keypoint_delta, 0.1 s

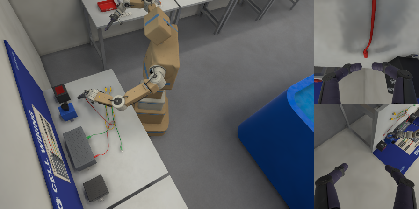R -281 1276 1443, -51 46 -73, 29 -71 -64, 92, tips 0 -55 146, 0 54 147. L -410 1440 840, -46 75 47, -71 0 -71, 21, tips 0 19 130, 0 -18 130. Base. Camera 2276, 12 87 47, 99 -14 0

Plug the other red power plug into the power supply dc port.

R500500500498504503501497497t500500500i500500500 L498525506496501495501501502t500500500i500500500
